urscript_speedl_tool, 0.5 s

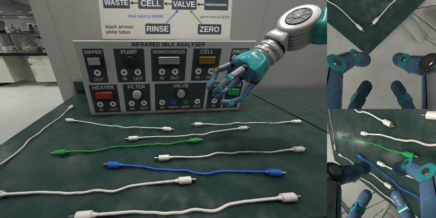R 145 120 343, -72 69 -5, 55 53 -65, 40, tips 0 -27 123, 27 0 123, 0 27 123, -27 0 123. L -318 -70 137, 0 100 0, 100 0 8, 40, tips 0 27 123, 27 0 123, 0 -27 123, -27 0 123. Base. Head -5 26. Camera 272, 0 44 90, 100 0 0

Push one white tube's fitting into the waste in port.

speedl(in_tool([0.031, 0.003, 0.018, -0.01, 0.00, -1.12]), a=5) # right
rq_move(174) # right
set_thumb([0.000, 0.000, 0.000]) # right
set_index([0.000, 0.000, 0.000]) # right
set_middle([0.000, 0.000, 0.000]) # right
set_ring([0.000, 0.000, 0.000]) # right
speedl(in_tool([0.000, 0.000, 0.000, 0.00, 0.00, 0.00]), a=5) # left
rq_move(173) # left
set_thumb([0.000, 0.000, 0.000]) # left
set_index([0.000, 0.000, 0.000]) # left
set_middle([0.000, 0.000, 0.000]) # left
set_ring([0.000, 0.000, 0.000]) # left
set_base([0.000, 0.000, 0.000])
set_head([0.00, 0.00])
